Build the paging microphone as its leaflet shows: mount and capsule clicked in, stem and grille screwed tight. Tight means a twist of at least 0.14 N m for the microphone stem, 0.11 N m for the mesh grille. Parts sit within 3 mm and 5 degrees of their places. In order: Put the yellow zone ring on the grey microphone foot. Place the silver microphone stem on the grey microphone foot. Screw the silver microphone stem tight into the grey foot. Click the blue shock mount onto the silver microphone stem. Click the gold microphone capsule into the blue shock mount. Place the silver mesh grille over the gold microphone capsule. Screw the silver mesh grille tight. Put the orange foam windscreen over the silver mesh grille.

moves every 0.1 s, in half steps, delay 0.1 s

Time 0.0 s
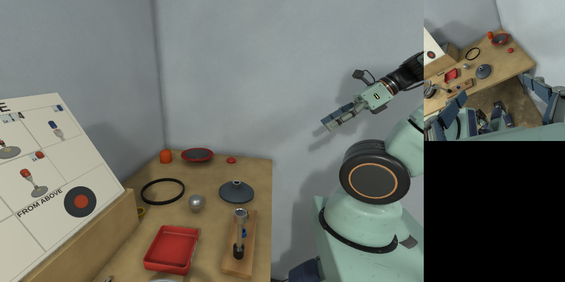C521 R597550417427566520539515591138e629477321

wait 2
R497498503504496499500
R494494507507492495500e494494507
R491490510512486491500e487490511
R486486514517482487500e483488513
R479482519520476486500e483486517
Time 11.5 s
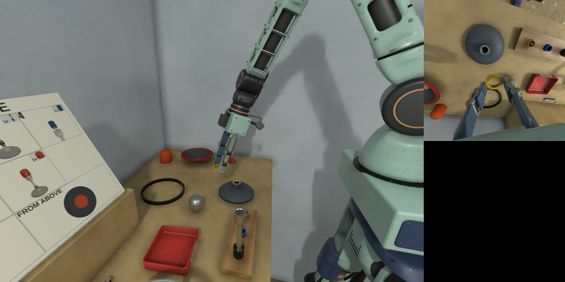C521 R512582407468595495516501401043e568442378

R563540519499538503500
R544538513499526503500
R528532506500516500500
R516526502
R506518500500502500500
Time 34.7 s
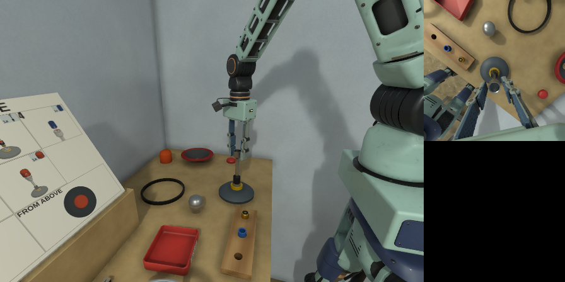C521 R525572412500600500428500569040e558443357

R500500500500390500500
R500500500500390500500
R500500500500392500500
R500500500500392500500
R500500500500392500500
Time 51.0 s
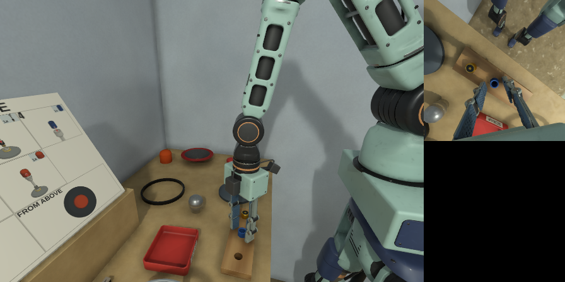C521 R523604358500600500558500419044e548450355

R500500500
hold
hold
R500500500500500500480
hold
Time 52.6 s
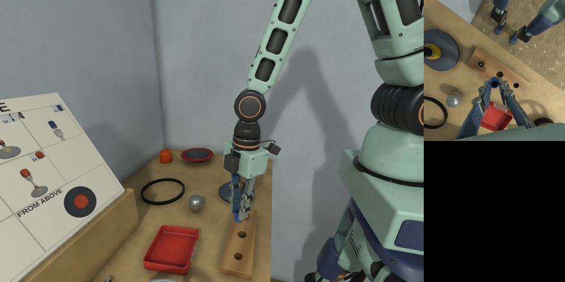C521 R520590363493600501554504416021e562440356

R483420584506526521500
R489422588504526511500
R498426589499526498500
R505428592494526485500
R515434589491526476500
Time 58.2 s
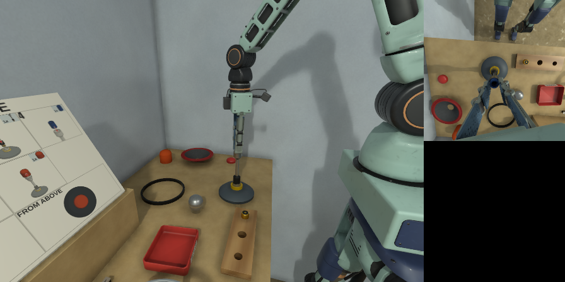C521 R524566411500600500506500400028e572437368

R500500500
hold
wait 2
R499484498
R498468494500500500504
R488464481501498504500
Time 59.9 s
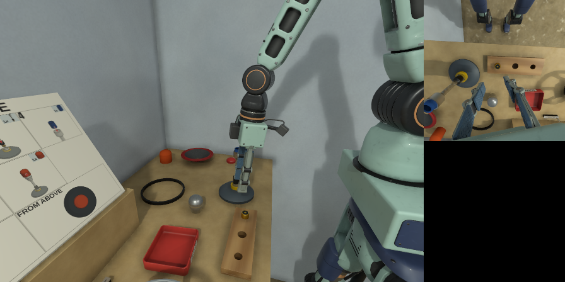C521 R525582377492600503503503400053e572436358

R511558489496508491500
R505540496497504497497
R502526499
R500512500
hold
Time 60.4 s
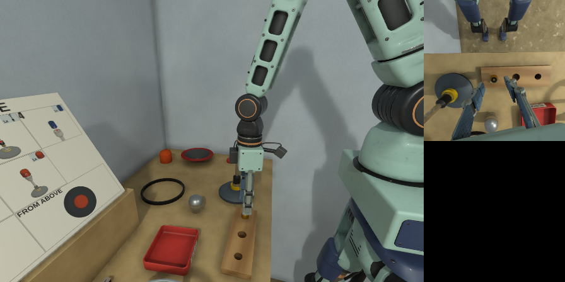C521 R527596375500600500497500400055e557444362

R500500500
hold
hold
hold
R501518502502500499492
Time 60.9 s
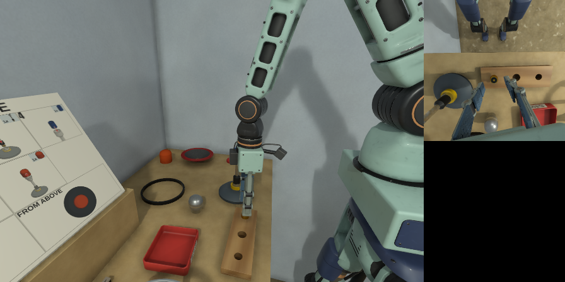C521 R527596375500600500497500400055e556444362

R501536502
R501542502
R501532502
R500516500
R500506500
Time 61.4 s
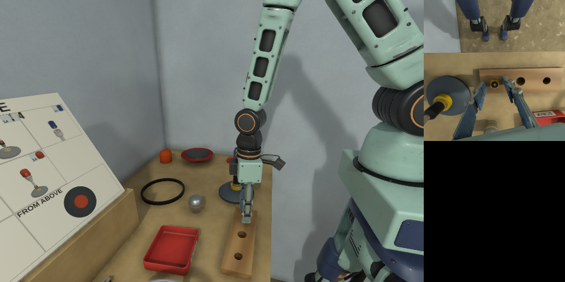C521 R528604375500600500497500400047e549449365

hold
R500500500500500500488
hold
hold
hold
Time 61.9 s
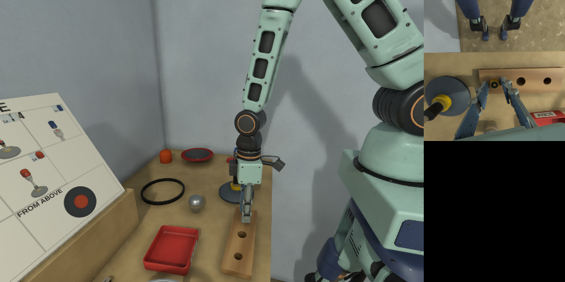C521 R527605375500600500497500400035e549450365

R500500500500500500479
hold
hold
hold
hold
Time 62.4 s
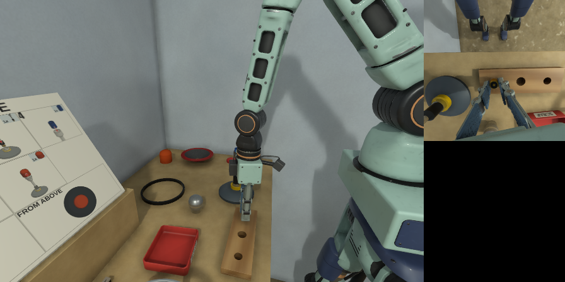C521 R527605375500600500497500400023e549450365

hold
R500484500
R499466503
R493444509501498504500
R482426520503494507500
R471412535506492517500
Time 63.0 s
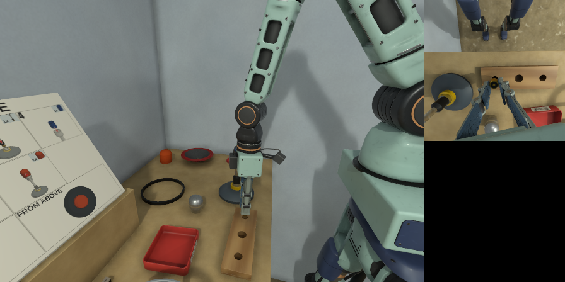C521 R527598376499600501498501400023e555445363

R464402550511490524500
R470404561512490519500
R478406566508490510500
R487408571502492495500
R499410575497494482500
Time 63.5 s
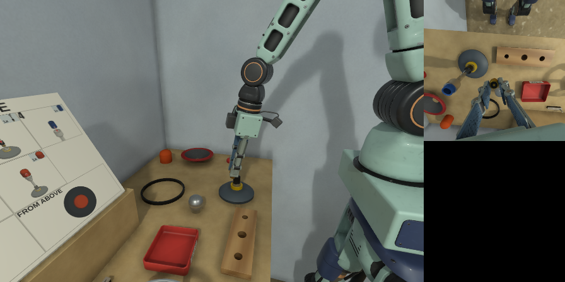C521 R519572389483598507506508401023e579434360

R511422573493498477500
R519438566490502478500
R524460557492504486500
R523484545496506491500
R517504528
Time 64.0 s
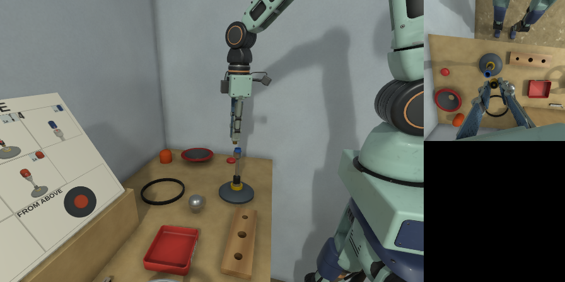C521 R522553408498600501509501400023e581434363

R509514512
R503512503500502500500
hold
hold
hold
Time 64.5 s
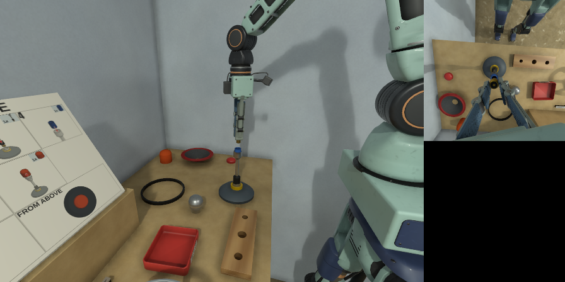C521 R524555411500600500506500400023e580434365

hold
R500502500
R500508500
R500512500
R500512500
R500510500
R500510500
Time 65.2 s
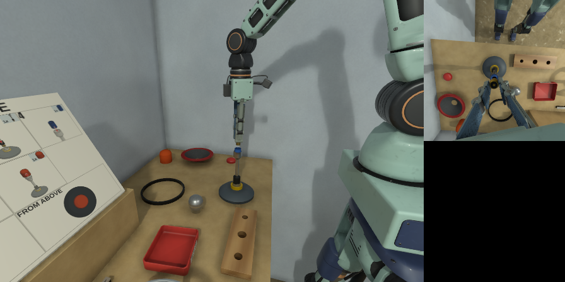C521 R524557411500600500506500400023e578435366

R500512500
R500512500
R500512500
R500510500
R500510500
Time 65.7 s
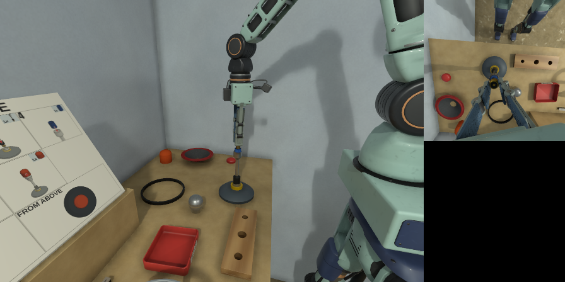C521 R524560411500600500506500400023e577435366

R500510500
R500512500
R500512500
R500512500
R500510500
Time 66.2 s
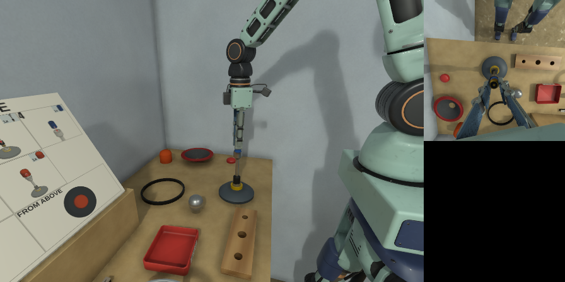C521 R524563411500600500506500400023e575436367

R500510500
R502512499
R502518499
R498500501
R500500500
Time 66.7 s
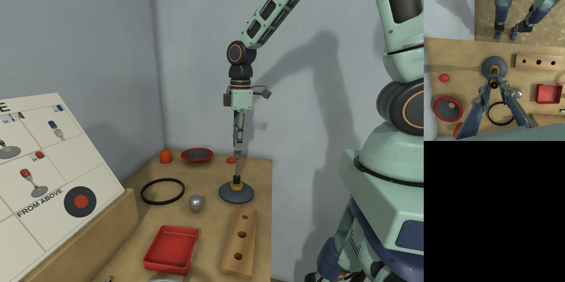C521 R524564411500600500506500400023e574436368

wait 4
R502498499
hold
R502496499
hold
hold
R500500500
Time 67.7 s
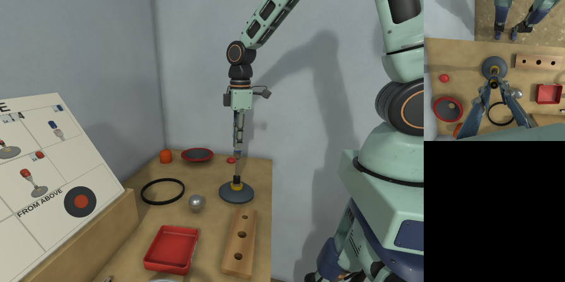C521 R524564411500600500506500400023e575436368

hold
hold
hold
R502500499500500500523
hold
hold
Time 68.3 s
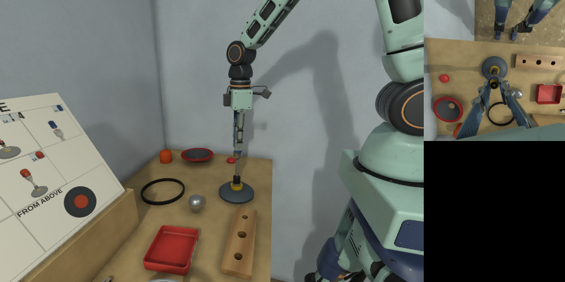C521 R524564411500600500506500400024e574436368

hold
hold
hold
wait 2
R500482500
R497466499500500500503
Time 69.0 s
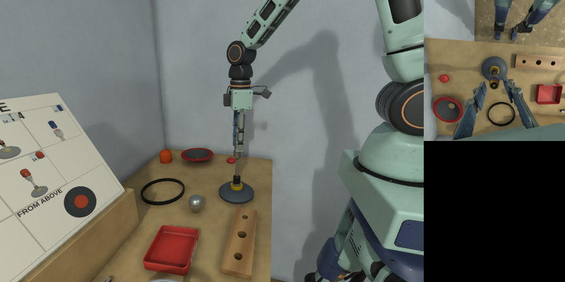C521 R525564411500600500506500400046e574436368

R488464492501500502500
R475478484504498505512
R450504470507498512500
R430528458510498520517
R419548452511502524500
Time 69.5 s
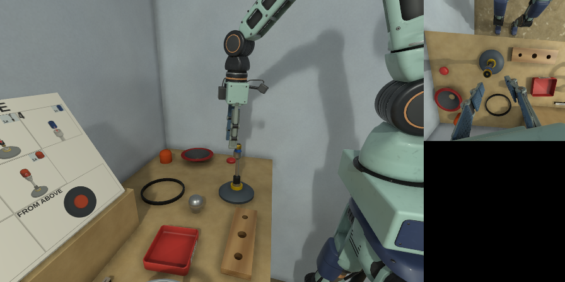C521 R516559406493600504507504400060e578435364

R419560450506506521514
R421566451498508507500
R426572453490510491500
R437572458488510481500
R448568464488508479500
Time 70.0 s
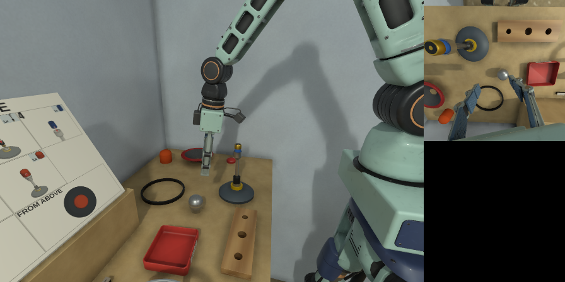C521 R496577394490599505499505400078e561442364

R465558475492504486500
R477550485497504493500
R488538492
R495524498
R500510500
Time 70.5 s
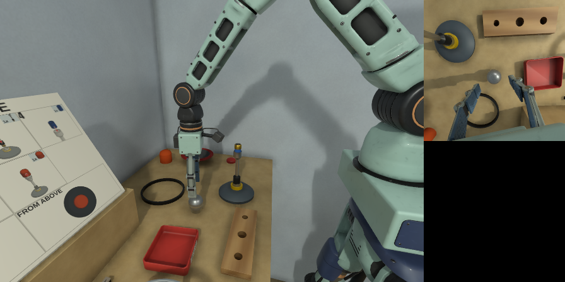C521 R488590388500600500496500400078e543455365

hold
hold
hold
hold
R501518502498500501492
R503540503
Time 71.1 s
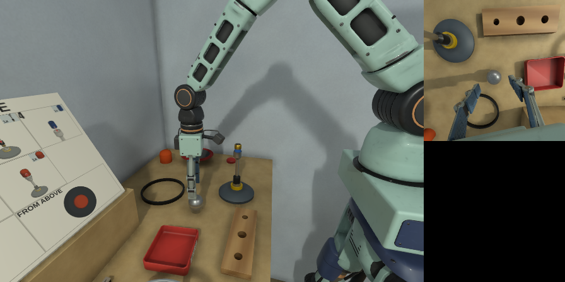C521 R488591388500600500496500400078e542455365

R503556501
R502560499
R500550500
R501534502500500500500
R500516500
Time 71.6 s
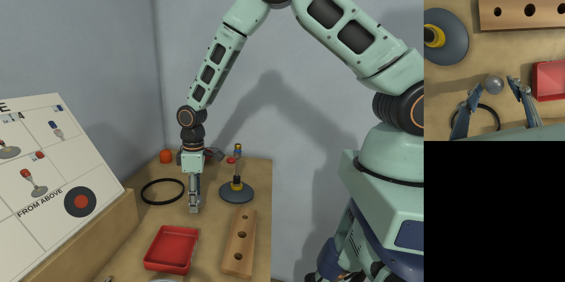C521 R489605389500600500496500400070e536463369

hold
hold
R500500500500500500488
hold
hold
hold
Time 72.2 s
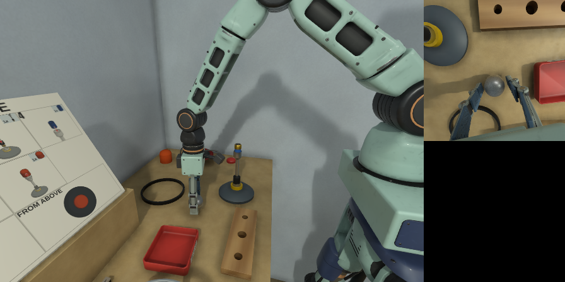C521 R489607389500600499496499400059e535464369

R500500500500500500482
hold
hold
hold
hold
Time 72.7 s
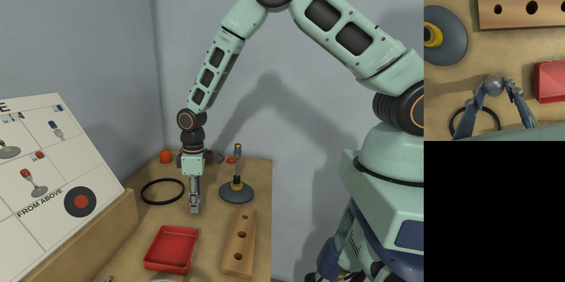C521 R489607389500600499496499400046e535464369

R500500500500500500492
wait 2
R501480502501498502500
R502456506501496504500
R506424515504494509500
R510402526506492517500
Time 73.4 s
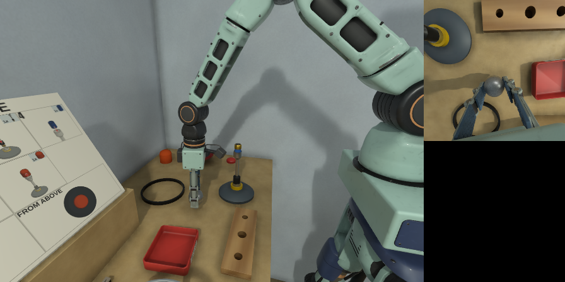C521 R489600390497600500498500400046e538461369

R519390540511492524500
R530394551512492521500
R540398553509492512500
R549402556504494500500
R563408553499496487500
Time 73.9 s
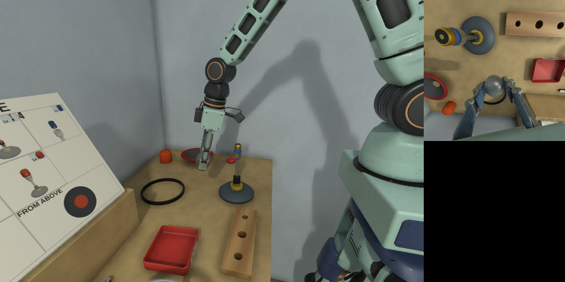C521 R495574400481598508504509400046e563441367

R574416547493496477500
R580428536490498474500
R582444524490500478500
R575468512492502484500
R562490504494504490500
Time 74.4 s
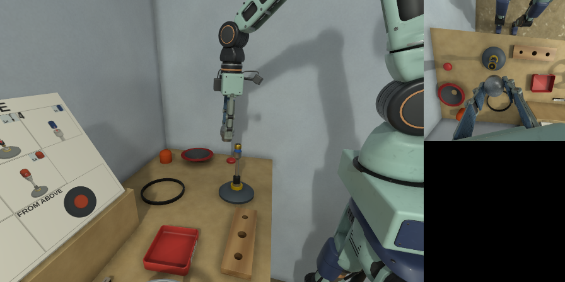C521 R517552412496600501508502400046e578435366

R539508500
R517516500
R504512500
hold
R500500500
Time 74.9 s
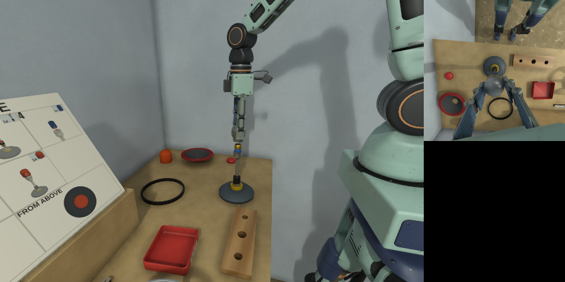C521 R524553412500600499506499400046e581434366

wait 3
R499502498
R499508496
R500510496502500499500
R501510497
R500510500
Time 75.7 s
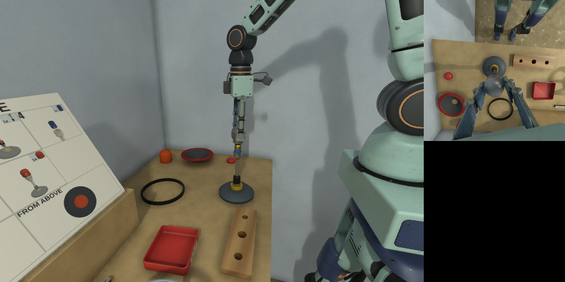C521 R524555411500600500506500400046e580434366

R501512502
R500512500
R500510500
R500510500
R500512500
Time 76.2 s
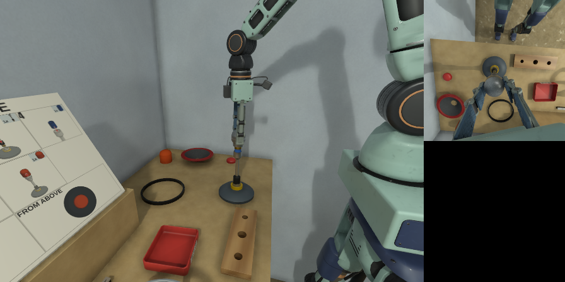C521 R524558411500600500506500400046e579435367

R500512500
R500510500
R500510500
R500510500
R498510501
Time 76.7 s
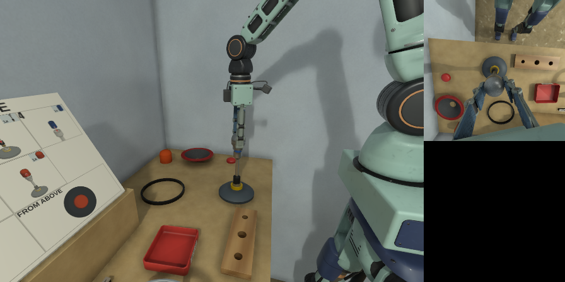C521 R524561411500600500506500400046e577435368

R500512500
R500512500
R500510500
R500510500
R500510500
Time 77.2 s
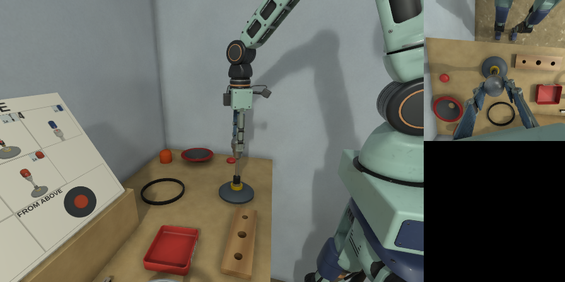C521 R524564411500600500506500400046e575436369

R500512500
R500516500
R500500500
hold
hold
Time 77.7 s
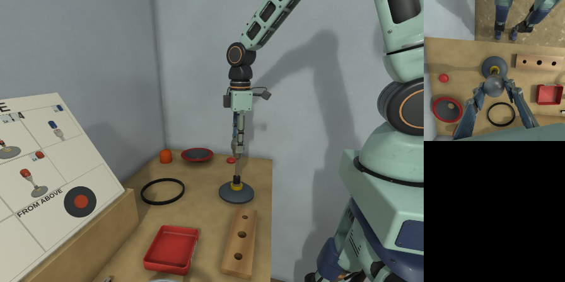C521 R524565411500600500506500400046e575436369

hold
hold
hold
R499498498501542502500
R500500500501586502500
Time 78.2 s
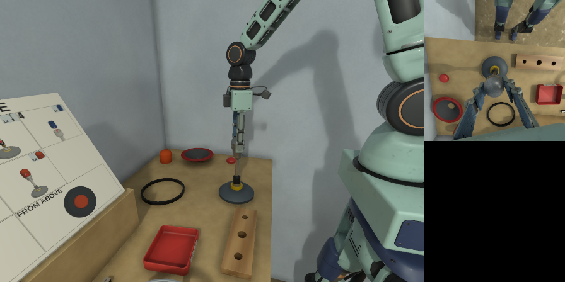C521 R524565411500600500506500400046e575436369

R502502499498598501500
R500502500498600501500
R500500500498600501500
R499500498500598500500
R499500498500600500500
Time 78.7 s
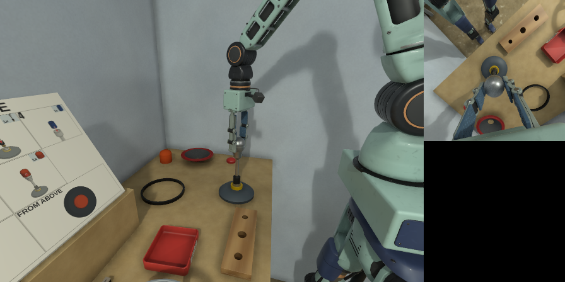C521 R524565412500600500427500432046e573437367

R499502498498600501500
R499502498499600503500
R499500498501602502500
R499500496501600502500
R499500496501600502500
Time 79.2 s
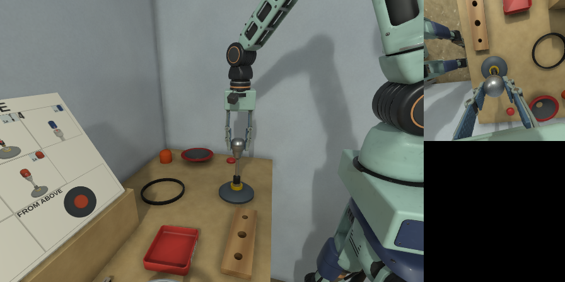C521 R525565412501600500402501520046e570437363

R499500496501600502500
R497500497501598502500
R497500497501598502500
R497500497501600502500
R497500497501600502500
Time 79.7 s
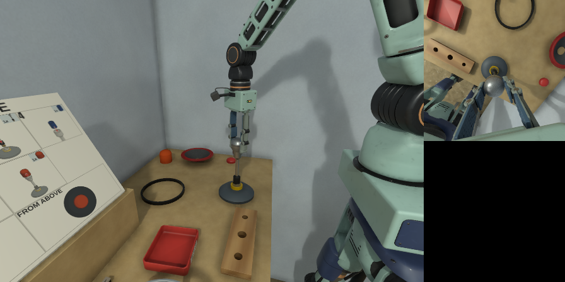C521 R525565412501600500460500592046e566438359

R497500497501596502500e481508473
R497500497501582502500
R497500497501560502500
R497500499501534502500
hold
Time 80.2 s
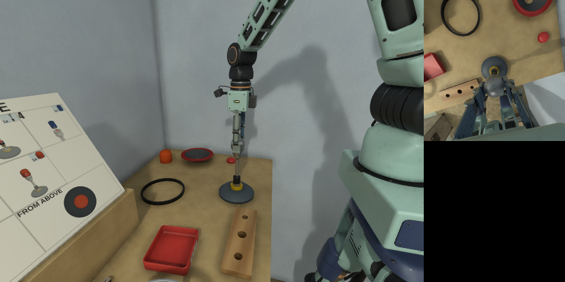C521 R525565411500600500538500592046e562440354

hold
R497500499500480500514
R497500499500456500512
R497500499500426500500
R500500500500402500500
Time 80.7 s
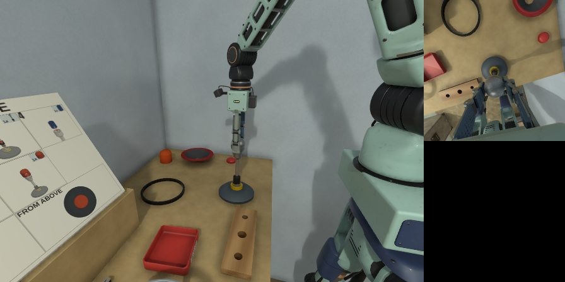C521 R525565411500600500528500596052e562440354

R501500502500392500500
R501500502502392499500
R500498500500392500500
R502500499500392500500
R501500502500390500500
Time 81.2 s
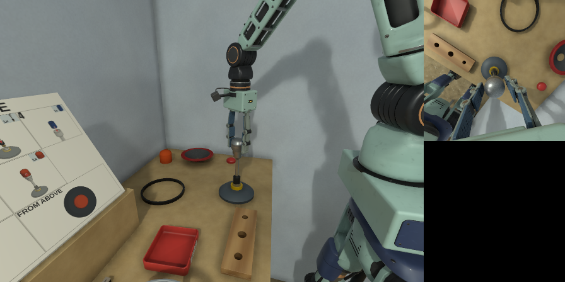C521 R525565411500600500436500577058e567438360

R500500500500392500500
R500500500500392500500
R500500500500392500500
R500500500500392500500
R500500500502392499500
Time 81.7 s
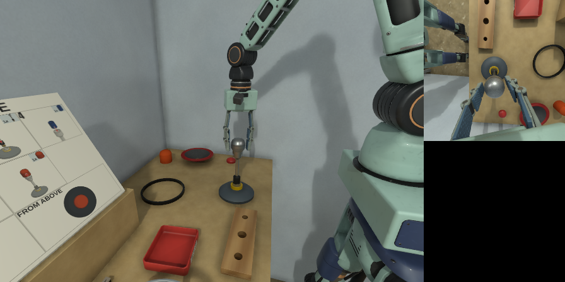C521 R525565411500600500401500483058e571437365

R500500500502390499500
R500500500499392498500
R501500502499392498500
R500500500500392500500
R500500500500390500500
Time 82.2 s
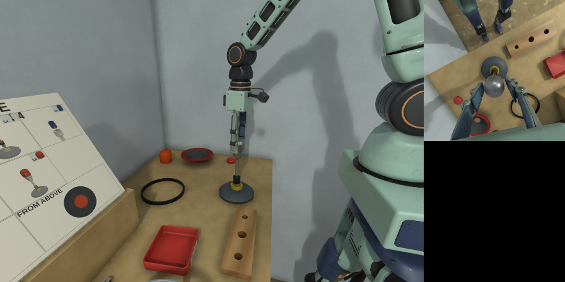C521 R525565411500600500464500407058e574437368

R500500500502390499500
R500500500502390499500
R500500500500392500500
R500500500499392498500
R501500502501390497500
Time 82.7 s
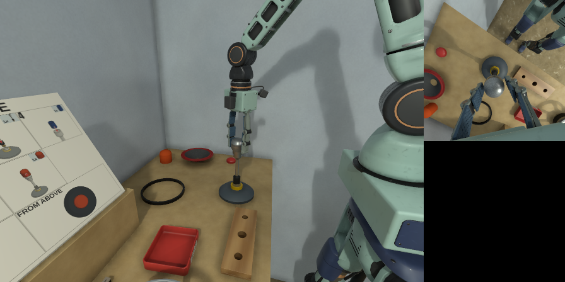C521 R525565411500600500562500421058e577436371

R500500500500392500500
R500500500500396500500
R500500500500414500500
R500500500500442500481
R500500500500486500500
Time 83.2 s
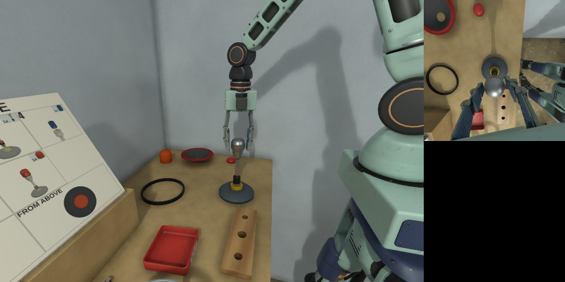C521 R525565411500600500600500506058e579436375

R500500500500530500500
R500500500500570500500
R500500500500598500500
R500500500501608502500
R500500500501610502492
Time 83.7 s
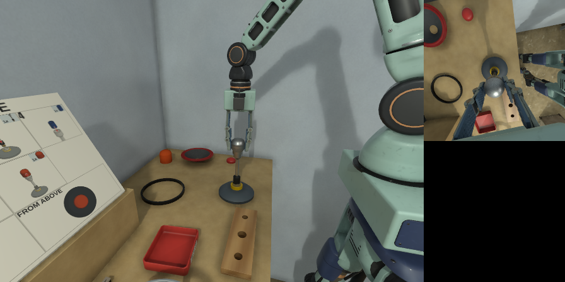C521 R525565411500600500596500470046e578436373

R500500500500610500500
R500500500501610502500
R500500500501610502500
R500500500499610503500
R500500500501610502500
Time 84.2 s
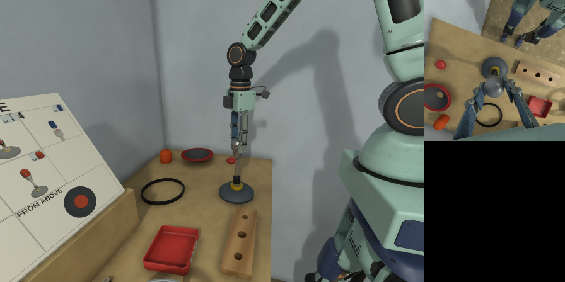C521 R525565411500600500523500403046e576436370

R499500498501610502500
R500500500500610500500
R500500500498610501500
R500500500499610503500
R499500498501610502500e487502482
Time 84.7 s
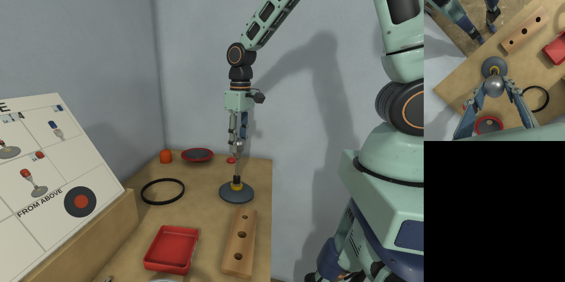C521 R525565411500600500428500431046e573437367

R499500498501610502500
R500500500499610503500
R500500500499608503500
R500500500501608502500
R499500498501610502500
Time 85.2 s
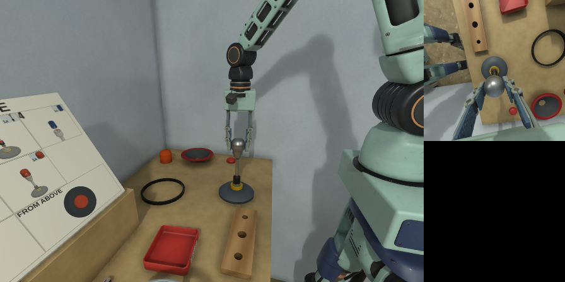C521 R525565411501600500404501527046e570437363

R500500500501610502500
R500500500501608502500
R499500498501610502500
R499500498501610502500
R499500498501604502500
